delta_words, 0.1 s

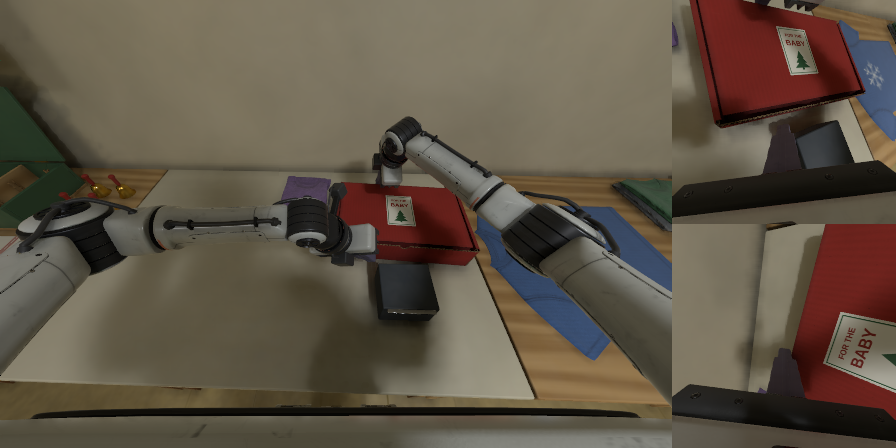R 142 464 571, 0 86 50, -1 50 -86, 0. L 84 471 293, 49 83 28, 87 -44 -22, 0. Base. Head 0 50. Camera 548, 0 77 64, 100 0 0

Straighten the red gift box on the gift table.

R left 1 down 2 near 5 tipaway 0 open 1 L right 0 B500500500 E500500
